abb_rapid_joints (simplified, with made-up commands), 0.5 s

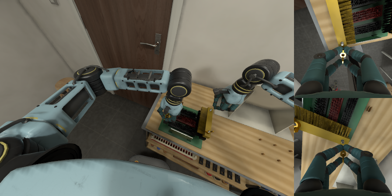R joints 83 68 -83 110 -93 91 -145, 447 -298 180, 0 0 -100, 99 13 0, 0, tips 18 -6 131, 19 8 131, -19 7 131, -19 -7 130. L joints 77 11 -81 107 80 -99 157, 346 -42 179, 0 0 -100, -46 -89 0, 0, tips 19 8 131, 19 -7 131, -19 -8 131, -19 7 131. Torso joints 682. Base. Head 11 54. Camera 125 13 612, 57 12 -81, 20 -98 0
T_ROB_R: MoveAbsJ [82.7,67.6,-83.0,109.9,-92.7,91.1,-145.5], v10, fine, tool0;
T_ROB_R: g_MoveTo 0.0;
T_ROB_R: Set_thumb [18.3,-5.8,130.6];
T_ROB_R: Set_index [18.6,8.0,130.9];
T_ROB_R: Set_middle [-18.6,7.5,130.6];
T_ROB_R: Set_ring [-18.6,-7.3,130.4];
T_ROB_L: MoveAbsJ [77.3,11.2,-81.2,107.4,79.7,-99.5,156.9], v10, fine, tool0;
T_ROB_L: g_MoveTo 0.0;
T_ROB_L: Set_thumb [18.7,7.9,130.5];
T_ROB_L: Set_index [18.6,-7.0,130.7];
T_ROB_L: Set_middle [-18.6,-7.8,130.9];
T_ROB_L: Set_ring [-18.6,7.0,130.8];
Set_torso [682.2];
Set_base [0.0,0.0,0.0];
Set_head [11.4,54.4];

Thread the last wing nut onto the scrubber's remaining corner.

T_ROB_R: g_MoveTo 0.5;
T_ROB_R: Set_thumb [18.3,3.2,126.6];
T_ROB_R: Set_index [18.6,-8.7,122.9];
T_ROB_R: Set_middle [-18.6,-7.0,123.3];
T_ROB_R: Set_ring [-18.6,7.5,122.5];
T_ROB_L: MoveAbsJ [77.7,10.1,-81.0,104.1,79.5,-99.2,154.6], v30, fine, tool0;
T_ROB_L: Set_thumb [18.7,-0.7,126.6];
T_ROB_L: Set_index [18.6,8.2,122.8];
T_ROB_L: Set_middle [-18.6,7.7,123.3];
T_ROB_L: Set_ring [-18.6,-7.1,123.7];
Set_head [11.3,54.4];
